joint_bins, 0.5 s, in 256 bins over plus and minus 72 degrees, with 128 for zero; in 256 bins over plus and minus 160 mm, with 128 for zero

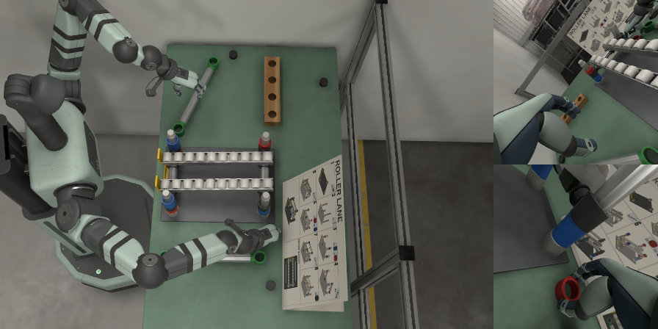R joints 121 51 39 84 30 -9 -67, 600 -348 18, 0 0 -100, 96 27 0, 33, tips 13 16 104, 20 62 105, 5 61 105, -8 34 53. L joints 155 30 61 115 58 -18 -18, 456 100 243, 0 0 -100, -97 26 0, 48, tips 12 -9 105, 20 -70 105, 5 -70 105, -8 -34 55. Torso joints 655. Base. Camera 417 -718 1656, 10 36 -93, 97 -24 2

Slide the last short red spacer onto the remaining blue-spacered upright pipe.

143 126 132 127 145 121 132 57 128 129 128 128 128 128 128 127 128 128 128 126 118 148 116 137 116 142 102 153 128 128 128 128 128 128 128 128 128 128 128 128 128 128 128 128
